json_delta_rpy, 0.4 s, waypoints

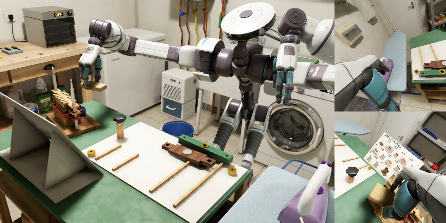R 656 -520 199, 3 1 -100, 100 9 3, 30, tips 22 23 153, 22 91 155, 9 56 78. L 513 251 286, 0 0 -100, -94 -34 0, 119, tips 21 14 152, 30 -130 154, 6 -130 154. Camera 1583 394 684, -78 -44 -44, -50 87 3

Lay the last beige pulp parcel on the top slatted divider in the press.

{"right": {"position": {"x": 38.8, "y": -67.0, "z": -11.1}, "rotation": {"roll": -0.6, "pitch": 0.2, "yaw": -16.1}, "grip": 0.13, "thumb": {"thumb_x": 0.9, "thumb_y": 16.0, "thumb_z": -3.0}, "index": {"index_x": 1.0, "index_y": -17.0, "index_z": -3.0}, "middle": {"middle_x": 0.0, "middle_y": 0.0, "middle_z": -0.1}}, "left": {"position": {"x": 0.9, "y": 0.7, "z": -0.5}}}
